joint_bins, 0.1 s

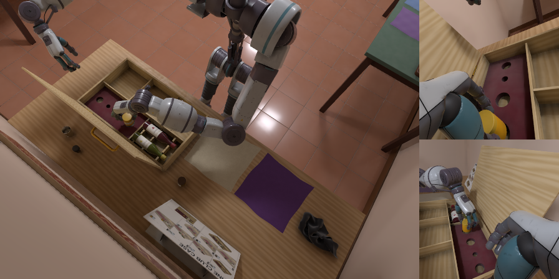R joints 71 82 -70 82 132 -77 -50, 528 -561 1084, -32 27 -91, 65 76 0, 60, tips 21 18 153, 30 98 155, 6 98 155. L joints 49 9 -61 98 36 -72 7, 554 -241 907, 0 0 -100, -49 87 0, 38, tips 22 -28 153, 30 -85 155, 5 -87 154. Torso joints 560. Base. Camera 906 425 2197, -36 -18 -91, -59 80 8

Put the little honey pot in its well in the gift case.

128 128 128 128 128 128 128 128 128 128 128 128 128 128 128 128 128 128 128 128 127 128 129 128 50 128 128 128 128 128 128 128 128 128 128 128 128 128
